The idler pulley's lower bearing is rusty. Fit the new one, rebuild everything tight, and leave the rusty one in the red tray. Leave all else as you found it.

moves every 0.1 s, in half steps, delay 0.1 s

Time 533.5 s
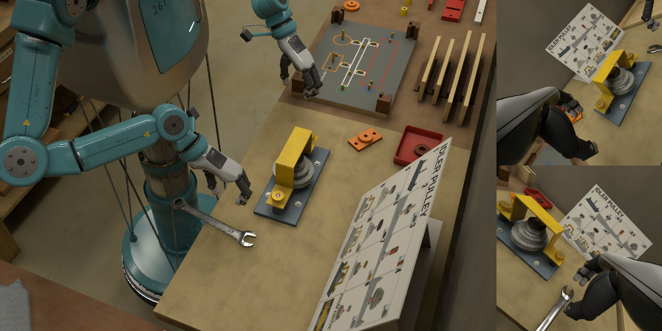C548 R476728439500600500592500460043t515518624i524576626m506576625e386675420 L519718516500600500428500569060t515490624i524416625m506416625e515659605

Rt500499500i499501500m500499500
Rt500493501i498509501m499489495 L500500500
Rt500482501i495519501m499475479
Rt500475499i494525498m500470459
Rt501477498i494520497m500481462
Ri498511497m500494473
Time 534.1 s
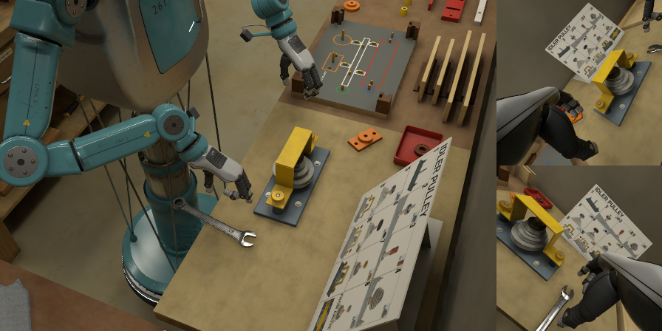C548 R476728439500600500591500460060t514497625i519599626m505546593e386675420 L519718516500600500428500569060t515490624i524416625m506416625e516659605

Ri498504499m501499489
Rm501500495
Rm501500498
hold
R498502500500494500500t500510501i499495501
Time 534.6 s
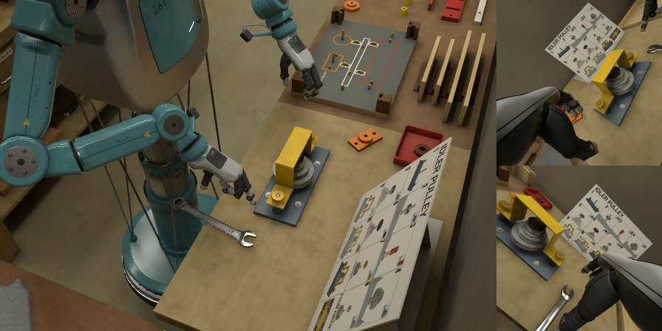C548 R476728439500600500592500460072t515488623i516606624m506544575e386676420 L519718516500600500428500569060t515490624i524416625m506416625e516659605

R496506501500482500500t500516501i500489501
R492512501500466500500t500515498i500489501
R490518500500450500500t500511493i500488496
R487522502500440500500t500511486i499487488
R486522501502434500500t500510485i500486483
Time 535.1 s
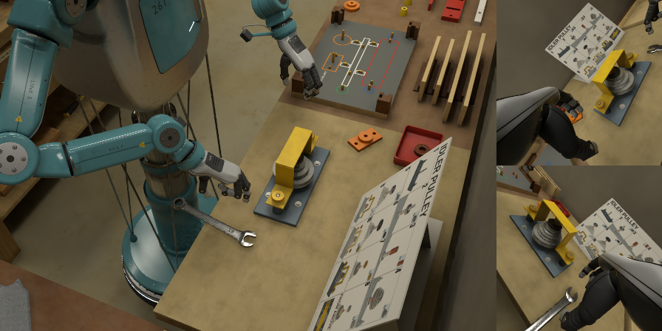C548 R474731439500600499599500488044t516507620i515588623m507544575e384669415 L519718516500600500428500569060t515490624i524416625m506416625e516659605

R486522501502434500500t501511489i501489487
R484522501500434500500t501505495i502490494
R484524501500434500500t500503498i500497498
R484524499502432500500t500504500i500496500
R486522499502434500500t500504500i500498500
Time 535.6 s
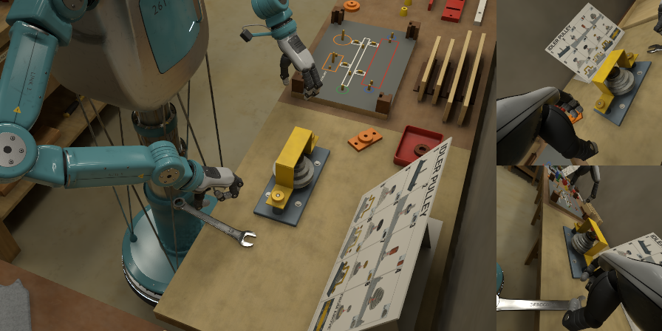C548 R470737440499600499589501547025t516519606i517573607m507544575e388658407 L519718516500600500428500569060t515490624i524416625m506416625e516659605

R487520502500438500500
R489518504500446500500t500500499i500498499m500500499
R493514503502460500500t500506498i501493497m500500497
R496508501502474500500t500500499i500499500m500500499
Rt500500501i499502501m500500501
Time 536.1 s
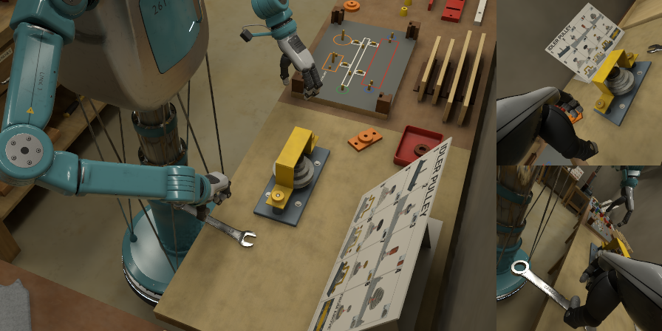C548 R467742440500600500558500581016t516525605i518567606m507544573e395658406 L519718516500600500428500569060t515490624i524416625m506416625e516659605

Ri499504502
hold
hold
hold
R500518500
R500538498498498500500
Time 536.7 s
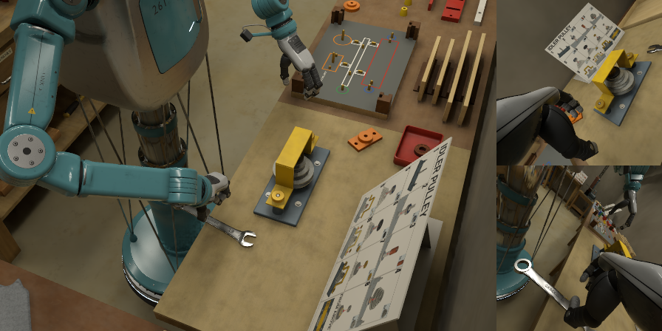C548 R467742440500600500556500583019t516523607i517570608m507544574e396659406 L519718516500600500428500569060t515490624i524416625m506416625e516659605

R500552500
R498556500
R498548502
R500536502
R500520500
